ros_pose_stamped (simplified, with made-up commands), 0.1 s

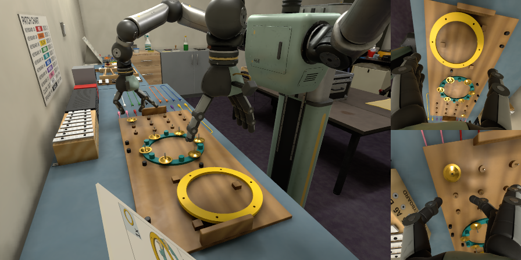R 619 -244 903, -3 1 -100, -99 14 3, 54, tips 0 -37 145, 23 99 133, 0 35 146, -23 103 129. L 510 280 1013, 0 0 -100, 100 0 0, 126, tips 0 76 145, 23 -74 147, 0 -74 147, -23 -74 147. Base. Camera 769 685 1239, -39 -81 -43, -90 44 0
right_pose: {position: {x: 0.6189, y: -0.2443, z: 0.9029}, orientation: {x: 0.654, y: -0.756, z: -0.013, w: 0.007}}
right_gripper: {position: 0.0540}
right_thumb: {thumb_x: 0.0000, thumb_y: -0.0368, thumb_z: 0.1451}
right_index: {index_x: 0.0230, index_y: 0.0987, index_z: 0.1326}
right_middle: {middle_x: 0.0000, middle_y: 0.0349, middle_z: 0.1464}
right_ring: {ring_x: -0.0230, ring_y: 0.1026, ring_z: 0.1291}
left_pose: {position: {x: 0.5099, y: 0.2797, z: 1.0133}, orientation: {x: 0.708, y: 0.706, z: -0.001, w: 0.000}}
left_gripper: {position: 0.1261}
left_thumb: {thumb_x: 0.0000, thumb_y: 0.0757, thumb_z: 0.1449}
left_index: {index_x: 0.0230, index_y: -0.0741, index_z: 0.1465}
left_middle: {middle_x: 0.0000, middle_y: -0.0741, middle_z: 0.1465}
left_ring: {ring_x: -0.0230, ring_y: -0.0741, ring_z: 0.1465}
base: {forward: 0.0000, left: 0.0000, turn_left: 0.000}

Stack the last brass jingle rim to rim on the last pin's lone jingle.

right_pose: {position: {x: 0.6169, y: -0.2768, z: 0.8951}, orientation: {x: 0.655, y: -0.755, z: -0.013, w: 0.008}}
right_gripper: {position: 0.0541}
right_thumb: {thumb_x: 0.0000, thumb_y: -0.0369, thumb_z: 0.1451}
right_index: {index_x: 0.0230, index_y: 0.1028, index_z: 0.1286}
right_middle: {middle_x: 0.0000, middle_y: 0.0351, middle_z: 0.1464}
right_ring: {ring_x: -0.0230, ring_y: 0.1031, ring_z: 0.1294}
left_pose: {position: {x: 0.5099, y: 0.2798, z: 1.0132}, orientation: {x: 0.708, y: 0.706, z: -0.001, w: 0.000}}
